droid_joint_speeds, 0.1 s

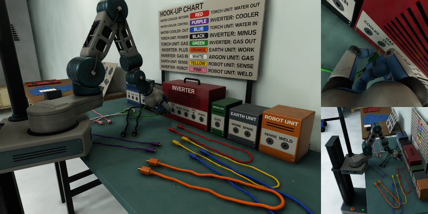R joints -39 20 23 146 5 -31 97, 572 213 61, 65 15 -75, 22 -97 0, 11, tips 0 -14 157, -14 0 125, 0 16 157, 24 0 95. Torso joints 593. Base. Camera 138 -742 391, 37 88 -28, 92 -39 -2

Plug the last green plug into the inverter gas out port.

[0.11, -0.07, 0.02, -0.07, -0.10, 0.04, -0.15, 1.00, 0.000, 0.000, 0.000, 0.000, 0.000, 0.000, 0.000, 0.000, 0.000, 0.000, 0.000, 0.000, 0.000, 0.000, 0.000, 0.00]
